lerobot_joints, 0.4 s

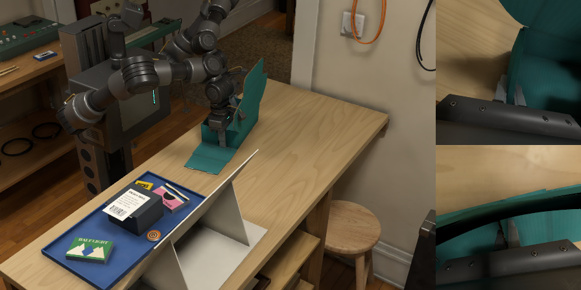R joints 130 -2 -114 85 -67 39 166, 523 -10 865, 6 1 -100, 19 -98 0, 2. L joints 147 21 -121 134 -62 10 28, 456 189 879, 45 9 -89, 20 -98 0, 9. Torso joints 456. Base. Camera 1381 -1245 1879, -48 67 -56, 82 57 -1
{"right_j1.pos": 129.8, "right_j2.pos": -1.9, "right_j3.pos": -114.4, "right_j4.pos": 85.0, "right_j5.pos": -66.9, "right_j6.pos": 38.8, "right_j7.pos": 166.0, "right_grip.pos": 2, "left_j1.pos": 147.3, "left_j2.pos": 20.6, "left_j3.pos": -120.6, "left_j4.pos": 134.4, "left_j5.pos": -62.3, "left_j6.pos": 9.7, "left_j7.pos": 27.9, "left_grip.pos": 8, "t1.pos": 456.4, "forward.pos": 0.0, "left.pos": 0.0, "turn_left.pos": 0.0}

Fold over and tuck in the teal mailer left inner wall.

{"right_j1.pos": 129.0, "right_j2.pos": -1.8, "right_j3.pos": -114.7, "right_j4.pos": 85.4, "right_j5.pos": -66.4, "right_j6.pos": 38.0, "right_j7.pos": 165.5, "right_grip.pos": 0, "left_j1.pos": 145.9, "left_j2.pos": 21.5, "left_j3.pos": -121.5, "left_j4.pos": 133.8, "left_j5.pos": -61.9, "left_j6.pos": 9.5, "left_j7.pos": 26.4, "left_grip.pos": 12, "t1.pos": 455.0, "forward.pos": -0.2, "left.pos": 0.0, "turn_left.pos": 0.0}
